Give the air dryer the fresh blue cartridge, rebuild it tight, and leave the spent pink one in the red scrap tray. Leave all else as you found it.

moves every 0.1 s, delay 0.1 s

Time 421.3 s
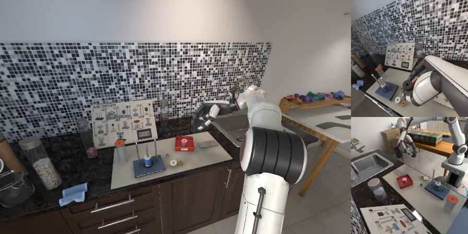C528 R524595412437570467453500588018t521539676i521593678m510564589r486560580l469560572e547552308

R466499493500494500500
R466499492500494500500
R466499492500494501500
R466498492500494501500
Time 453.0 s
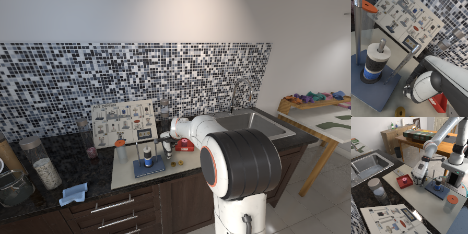C528 R487649417502600499460502592002t521548676i523581678m509561601r486557590l470556581e524545295

Rm500500495r500500496l501501496
Rr500500496
Rm500500496r500501496l500501497
Rm500500496r500501496l500500497
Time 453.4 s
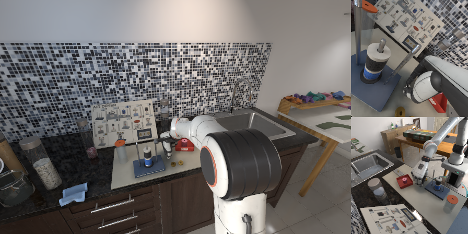C528 R487649417502600499460502592002t521548676i523581678m509561596r486557586l470557577e524545295

R500497499
R500495499m500500496r499501496l500501497
R500489499
R501483499m500501497r499502498l500501498
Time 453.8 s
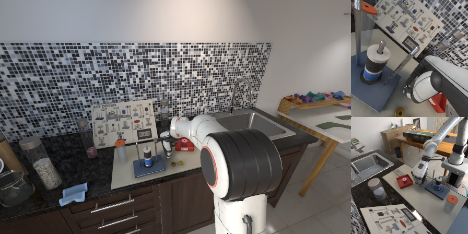C528 R487647417502600499460502592002t521548676i523581678m509562592r486558581l470558574e525545295

R500476499m500501497r500502498l500501499
R500470499
R499466499m500501498r500502499
R499466499
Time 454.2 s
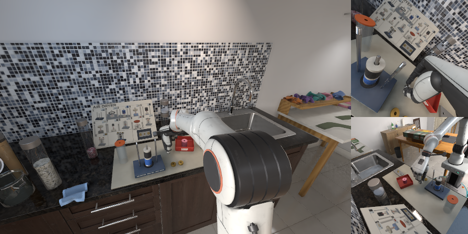C528 R486637417502600499460501592002t521548676i523581678m509563589r486560580l469559573e525544292

R499467499499499500500
R498467498
R497466497
R495466497500498500500
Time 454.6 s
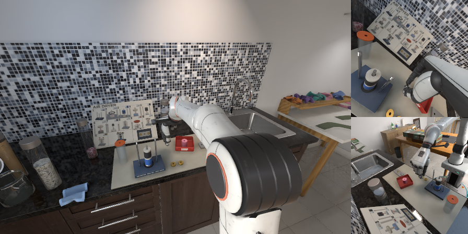C528 R485623417502600499459502591003t521548676i523581678m509564589r486561580l469559573e526543289

R494466496
R493468495500498500500
R491468493500497500500
R488470491499496500500
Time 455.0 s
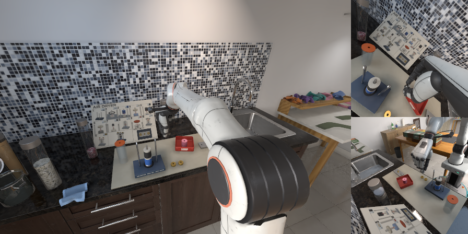C528 R482606415502600500456501590003t521548676i523581678m509564589r486561580l469559573e526542286

R484474487499496500500
R480481483500495500500
R478488480500495500500
R477494478499495500500
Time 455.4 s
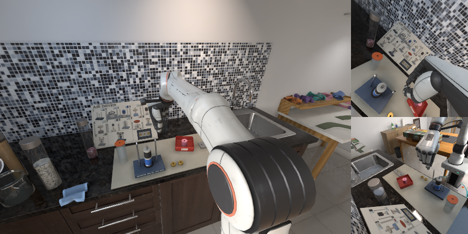C528 R473598408503600500450502586003t521548676i523581678m509564589r486561580l469559573e525541283

R477499478499495501500
R477504478500495501500
R482512482500496500500
R489519488
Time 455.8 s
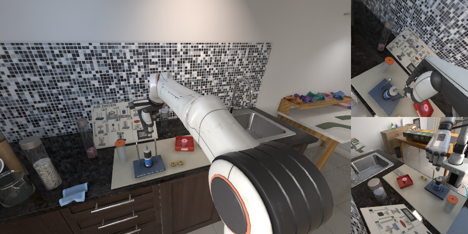C528 R464599400503600500444502583003t521548676i523581678m509564589r486561580l469559573e525541279

R495522494
R499519498
R501514499
R502509499500499501500
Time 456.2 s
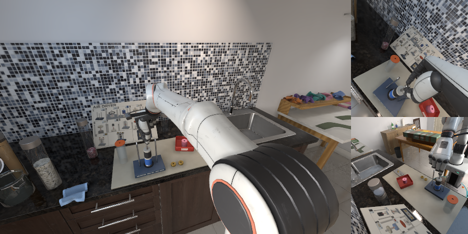C528 R462608398503600499443502582003t521548676i523581678m509564589r486561580l469559573e525541278

R501504499
hold
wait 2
R502500500
hold
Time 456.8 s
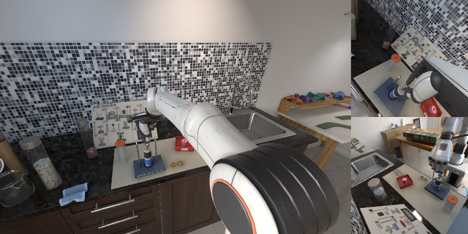C528 R462610398502600499443502582003t521548676i523581678m509564589r486561580l469559573e525541278

R502501500
R502501499
hold
hold
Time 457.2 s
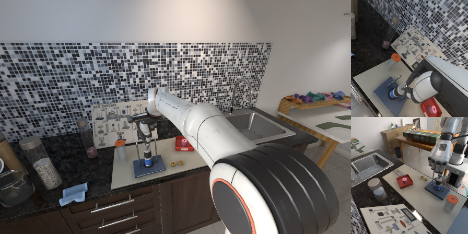C528 R462611398502600499443502582003t521548676i523581678m509564589r486561580l469559573e526541278

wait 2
R501500499
R501501499
R501502500
R501503500
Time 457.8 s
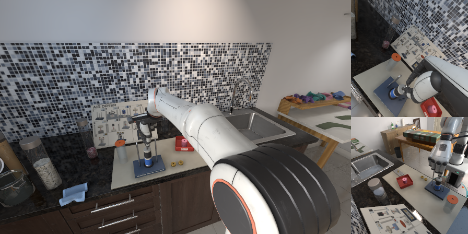C528 R462611398502600499443502582003t521548676i523581678m509564589r486561580l469559573e526541278

R501504499
R501503499
R501503499
R501504499
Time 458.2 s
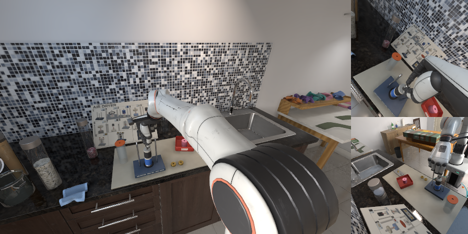C528 R462613398502600499443502582003t521548676i523581678m509564589r486561580l469559573e525541278

R500504499
R500503499
R501502499
R502503500
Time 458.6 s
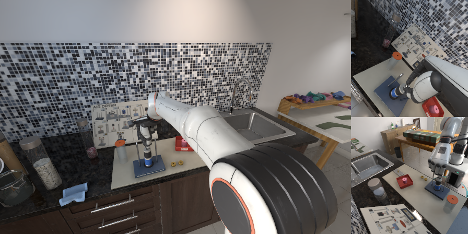C528 R462615398502600499443502582003t521548676i523581678m509564589r486561580l469559573e525541278

R501503500
R501503499
R501503499
R501503499
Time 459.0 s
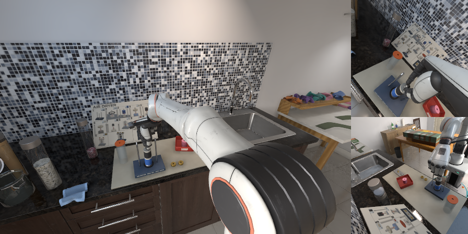C528 R462617398502600499443502582003t521548676i523581678m509564589r486561580l469559573e525541279

R501503499
R501503499
R501499499t502508498
hold
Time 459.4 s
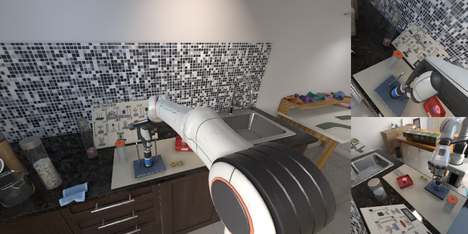C528 R462618398502600499443502582001t521550676i523580678m509564589r486561580l469559573e525541279

hold
hold
hold
hold
Rt501507498i501494498
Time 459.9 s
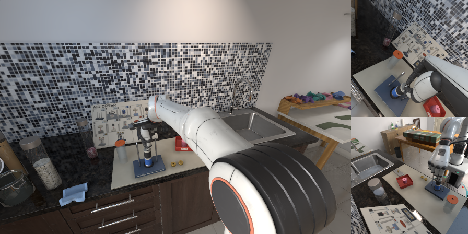C528 R462618398502600499443502582001t522550676i523580678m509564589r486561580l469559573e525541279

Rt500503499i500497499
Rt500499500i500501500
Ri500501500
Rt500498500i500502500
Rt500498500i500502500
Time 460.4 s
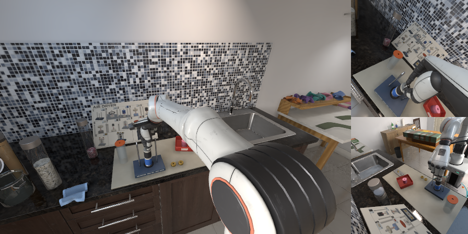C528 R462618398502600499443502582003t522548676i523582678m509564589r486561580l469559573e525541279

Rt500495500i499505500m500500501r500500501l500500501
Rt500490500i499512500m500499508r500500505l500500504
Rt500487500i499515500m500497510r500499506l500498504
Rt500491500m500498511r500497510l501497508
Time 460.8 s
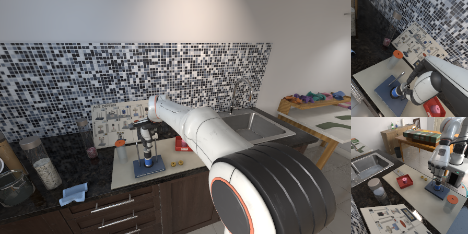C528 R462618398502600499443502582017t522539676i522593678m509562595r486561584l469559576e525541279

Rm499500508r500497509l501497508
Rm499501506
Rm500501504r500499503
R501498499l500500501
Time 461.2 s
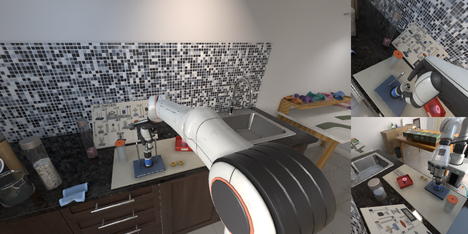C528 R462618398502600499443502582025t521534676i522599678m509562604r486557593l470556584e525541279

R501496499r500500501l500500501
R501492499r500500501
R501489499
R501488499
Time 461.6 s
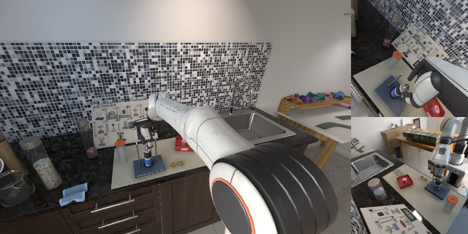C528 R462615398502600499443502582025t521534676i522599678m509562605r486557594l470556584e525541278

R501489499
R501491499
R501494500
hold
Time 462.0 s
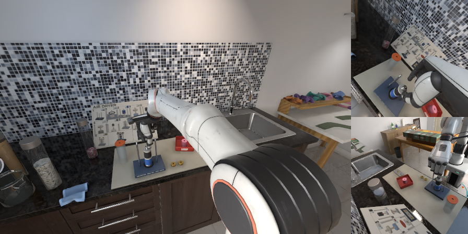C528 R462611398502600499443502582025t521534676i522599678m509562605r486557594l470556585e526541278

hold
R500496499t500497500i500503500
R499492500t500491500i500508500
R498486501t500488500i500512500
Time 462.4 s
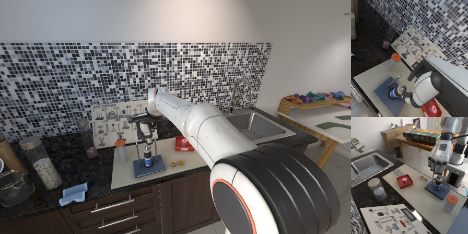C528 R462610398502600499443502582029t521531676i522602678m509562605r486557594l470556585e525541278

R496481502
R489477504
R481477506
R473485507
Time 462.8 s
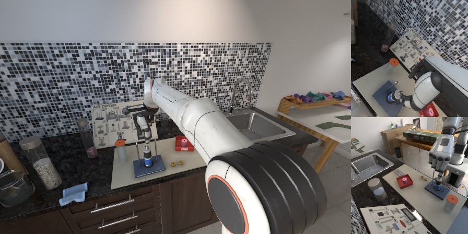C528 R456601400502600499443502582043t522522676i522611678m509562605r486557594l470556585e523541282

R468494508
R466499509
R466501509
R466501509
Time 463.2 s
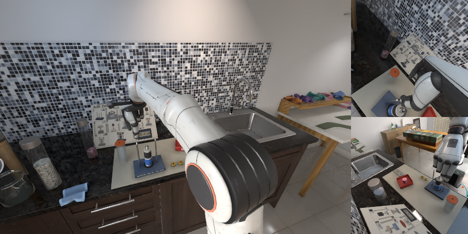C528 R444599404503600499443503582043t522522676i522611678m509562605r486557594l470556585e518543288

R467502509
R468507508
R472513507
R479520505
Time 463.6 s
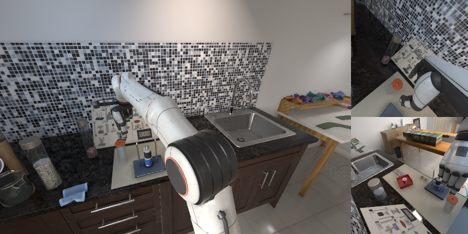C528 R427603408503600498443503582043t522522676i522611678m509562605r486557594l470556585e508549299

R488523503
R495522501
R500517500
R502512499500501501500
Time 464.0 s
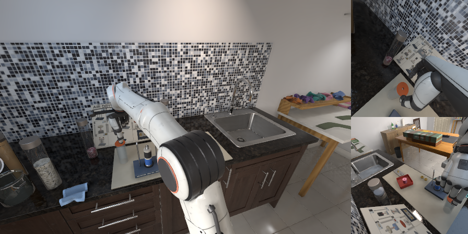C527 R423607408503600499443503582043t522522676i522611678m509562605r486557594l470556585e506545300

R502507499
hold
hold
hold
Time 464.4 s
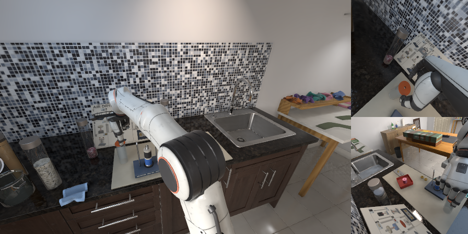C528 R423615409502600499443502582043t522522676i522611678m509562605r486557594l470556585e507550300

hold
R502502499t500503500i500499500
R502505499t500507500i500495500m500500499r500500498l500500499
R502510499t500502500i500498500m500500501r500499500l500499500
R502513499t500502500i500498500m499500500r500500499l500499500
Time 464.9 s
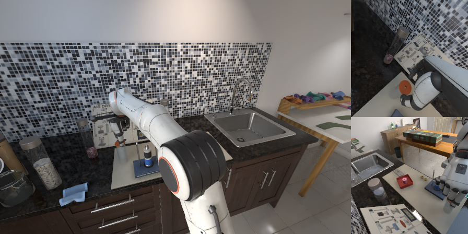C528 R424618409502600499443502582037t522527676i522608678m509562605r486557593l470556584e507550300

R501514499t500497500i500501500m500500501r500500501l500500501
R501513499
R501509499501500501500
R501505499
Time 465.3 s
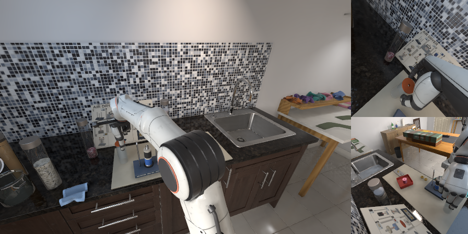C528 R424623409502600499443502582040t521524676i522609678m509562605r486557594l470555585e507550300

hold
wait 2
Rt500505500i500496500
hold
Ri500496500
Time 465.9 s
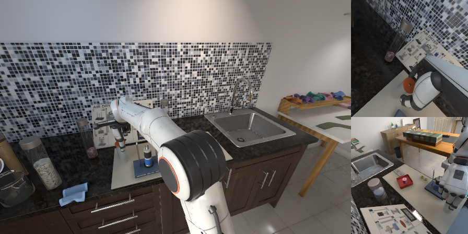C528 R424624409501600499443501582037t521526676i522607678m509562605r486557594l470555585e507550300

Rt500504500i500496500
Rt500504500i500496500
Ri500496500
Rt500503500i500496500
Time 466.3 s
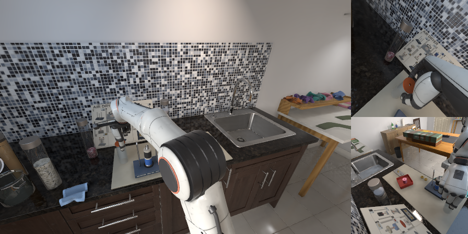C528 R424624409501600499443501582030t521531676i522602678m509562605r486557594l470555585e507550300

Rt500503500i500496500
Rt500498500i500496500
Rt500502500i500498500l500500499
Rt501507499i501493499m500500497r500501497l500500497
Rt501514498i501489498m500499495r500500496l501500496
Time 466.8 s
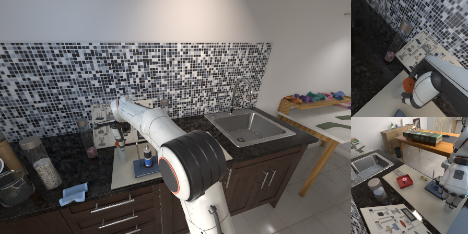C528 R424624409501600499443501582029t521531676i522599678m509562605r486557594l470555585e507550300

Ri501488497r500500496
Rt501514497i501487497m500500495r500500496l501501496
Rt501514497m500500495r500500496
Rr500501496l500501496
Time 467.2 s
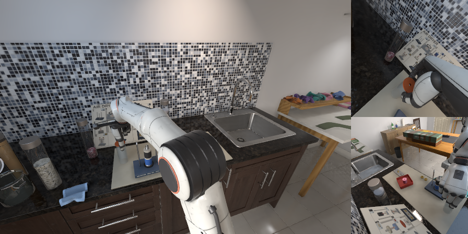C528 R424624409501600499443501582025t521533676i522598678m509561600r486557589l471556580e507550300

Rm500500496r500501496l500501497
R501497499m500500496r500501496l500501497
R502495499m500500496r500501496l500501497
R502490499m500500496r500501496l500501497
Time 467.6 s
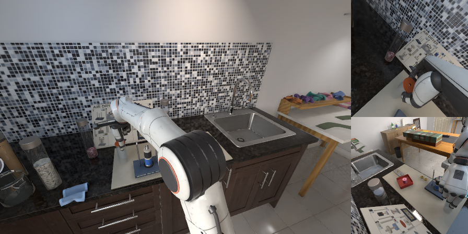C528 R424624409501600499443501582025t522533676i522598678m509562594r486558584l470557576e507550300

R501484500
R501478500m500502498r499502498l499501498
R502473499
R503470499
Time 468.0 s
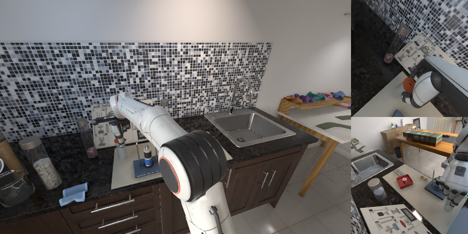C528 R424617409501600499443501582026t522533676i522598678m509563590r486560580l469559573e507550299

R504469499
R506469499
R509470499
R511470499
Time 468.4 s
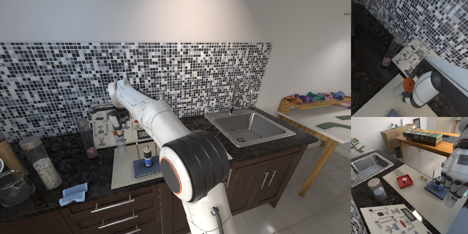C528 R425605409501600500443501582026t522533676i522598678m509563590r485560580l469559572e508549299

R513471499
R514472500
R516473500
R517474499
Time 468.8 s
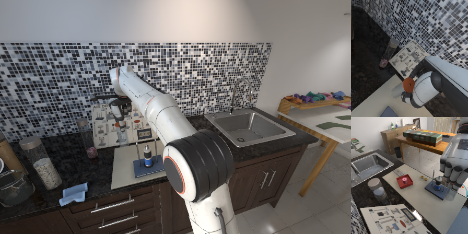C528 R430593409501600500443501582026t522533676i522598678m509563590r485560580l469559572e509549299

R518474499
R519475498
R521478496
R523481493
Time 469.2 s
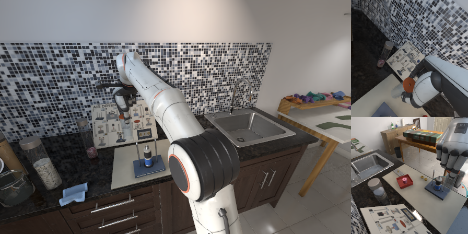C528 R437582409501600500443501582026t522533676i522598678m509563590r485560580l469559572e512548298

R525484491
R526488489
R527492487499500499500
R527496486
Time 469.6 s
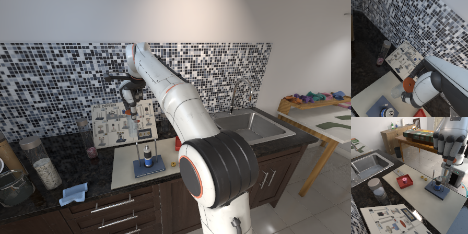C528 R447576405501600500443501582026t522533676i522598678m509563590r485560580l469559572e517545293

R527498485
R525503486
R521512488
R514520492
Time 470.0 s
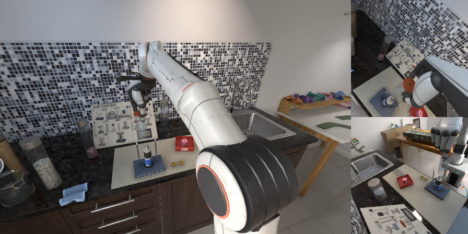C528 R460576399501600499443501582026t522533676i522598678m509563590r485560580l469559572e524541282

R507523495
R503520498t500514497i502487497m500501499r500501499
R502516499
R501512499
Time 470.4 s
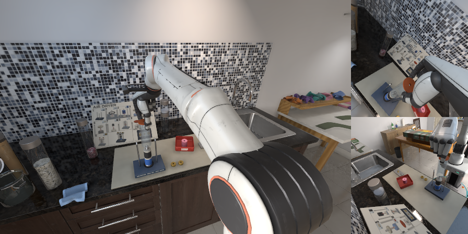C528 R462585398502600499443502582026t521533676i522598678m509564590r485561580l469559572e525541279

R501507499
R501503499
hold
hold
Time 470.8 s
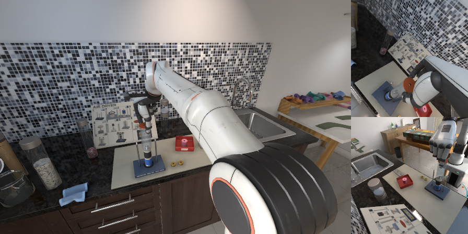C528 R462589397502600499443502582026t521534676i522598678m509564589r485561579l469559572e525541278

R501499499
R500501499
R500503499
R501505499
